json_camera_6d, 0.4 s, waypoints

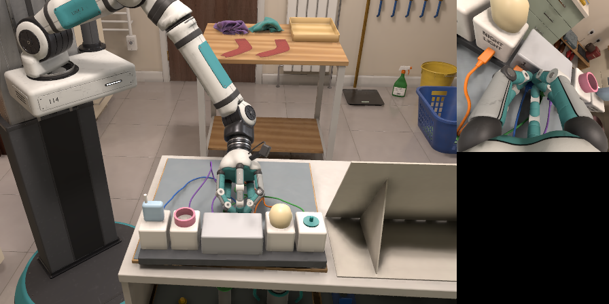R 25 136 993, -1 89 -45, -95 14 28, 13, tips 0 -14 144, 8 -3 142, 8 10 144, -6 16 146, -14 -11 147. Base. Camera 1560, 0 -85 -53
{"arm": {"position": [0.025, 0.136, 0.993], "rotation": [-0.312, -0.434, -0.845, -0.950, 0.136, 0.280], "gripper": 0.013, "thumb": [0.000, -0.014, 0.144], "index": [0.008, -0.003, 0.142], "middle": [0.008, 0.010, 0.144], "ring": [-0.006, 0.016, 0.146], "little": [-0.014, -0.011, 0.147]}, "base": [0.000, 0.000, 0.000]}

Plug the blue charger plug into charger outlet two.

{"arm": {"position": [0.026, 0.133, 0.994], "rotation": [-0.312, -0.435, -0.845, -0.950, 0.137, 0.280], "gripper": 0.021, "thumb": [0.000, -0.021, 0.147], "index": [0.019, -0.007, 0.146], "middle": [0.012, 0.016, 0.146], "ring": [-0.011, 0.018, 0.146], "little": [-0.019, -0.008, 0.146]}, "base": [0.000, 0.000, 0.000]}
